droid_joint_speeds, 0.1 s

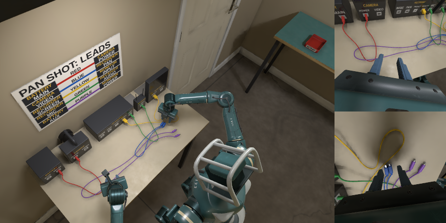R joints 123 31 -124 86 -61 79 118, 513 -186 61, 0 0 -100, -97 -26 0, 38. L joints 108 82 -79 121 -83 76 16, 435 305 160, 55 -27 -79, -43 -90 0, 38. Torso joints 255. Base. Camera 89 465 1316, 30 -46 -83, -74 -67 10

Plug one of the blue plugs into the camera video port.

[-0.11, 0.12, -0.11, -0.03, -0.08, -0.12, 0.13, 0.82, 0.00, -0.02, 0.00, 0.00, -0.01, 0.01, 0.01, 0.65, -0.001, 0.000, 0.000, 0.00]
